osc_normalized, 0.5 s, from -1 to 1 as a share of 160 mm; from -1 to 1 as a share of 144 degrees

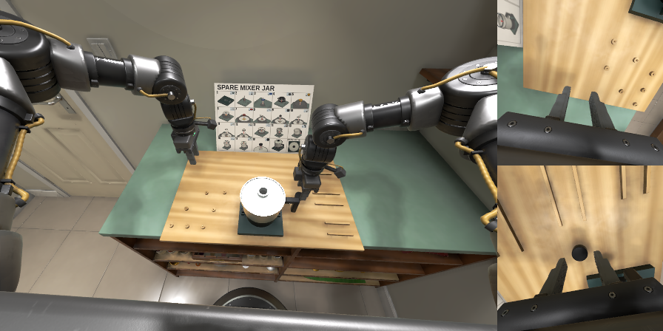R 493 -168 68, 0 0 -100, -100 -1 0, 48. L 566 224 144, 0 0 -100, -100 -1 0, 34. Base. Camera 127 4 621, 65 3 -76, 5 -100 0

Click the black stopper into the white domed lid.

[-0.002, 0.000, -0.174, 0.000, 0.000, 0.000, 0.13, 0.000, 0.000, 0.000, 0.000, 0.000, 0.000, 0.39, 0.000, 0.000, 0.000]
